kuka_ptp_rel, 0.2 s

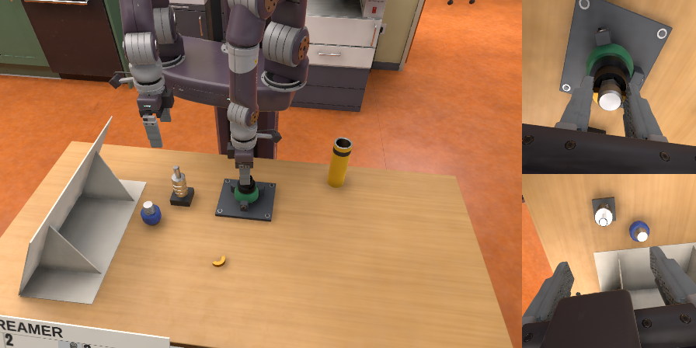R joints -24 3 26 118 0 33 -81, 327 -70 283, 0 0 -100, 97 26 0, 94. L joints -15 -2 75 103 0 3 -57, 262 134 113, 0 0 -100, 95 31 0, 37. Torso joints 770. Base. Camera 978 395 893, -67 -20 -71, -29 96 1

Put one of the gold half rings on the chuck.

R: PTP_REL {A1 0.00, A2 0.28, A3 -0.45, A4 0.27, A5 0.00, A6 -0.10, A7 0.00}
L: PTP_REL {A1 0.00, A2 -1.01, A3 1.18, A4 -0.76, A5 0.02, A6 0.60, A7 -0.02}
L: GRIP(27.3)
